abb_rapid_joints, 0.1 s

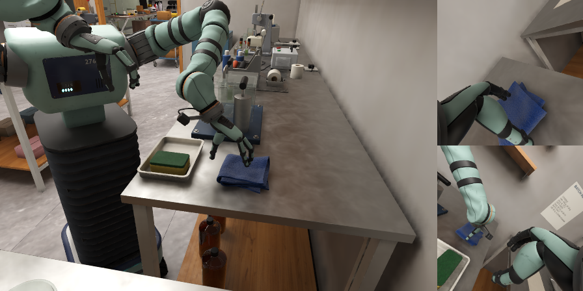R joints 128 59 -87 115 -119 57 -129, 504 15 256, 19 21 -96, 81 53 27, 52, tips 13 7 105, 18 72 105, 4 71 106. L joints 121 56 -119 97 94 -77 131, 612 229 54, 1 0 -100, -79 -61 -1, 81, tips 13 7 104, 18 -86 105, 3 -88 105. Torso joints 183. Camera 1082 -151 427, -71 52 -48, 58 82 3
T_ROB_R: MoveAbsJ [128.4,59.4,-86.9,114.6,-119.5,57.4,-128.9], vmax, fine, tool0;
T_ROB_R: g_MoveTo 52.2;
T_ROB_R: Set_thumb [12.7,6.7,104.8];
T_ROB_R: Set_index [17.8,71.9,105.4];
T_ROB_R: Set_middle [3.5,71.2,105.6];
T_ROB_L: MoveAbsJ [120.7,55.8,-118.9,96.8,94.1,-76.5,130.7], vmax, fine, tool0;
T_ROB_L: g_MoveTo 80.6;
T_ROB_L: Set_thumb [12.6,7.2,104.0];
T_ROB_L: Set_index [17.8,-86.2,105.2];
T_ROB_L: Set_middle [3.3,-88.1,105.3];
Set_torso [183.2];

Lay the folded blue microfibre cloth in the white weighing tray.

T_ROB_R: g_MoveTo 52.6;
T_ROB_R: Set_thumb [12.6,6.2,104.8];
T_ROB_R: Set_index [17.8,71.5,105.5];
T_ROB_R: Set_middle [3.6,70.6,105.7];
T_ROB_L: MoveAbsJ [119.9,55.9,-119.1,97.3,92.8,-76.0,131.6], vmax, fine, tool0;
T_ROB_L: g_MoveTo 57.2;
T_ROB_L: Set_thumb [12.6,-7.1,104.5];
T_ROB_L: Set_index [17.9,-75.2,104.9];
T_ROB_L: Set_middle [3.3,-75.7,105.3];
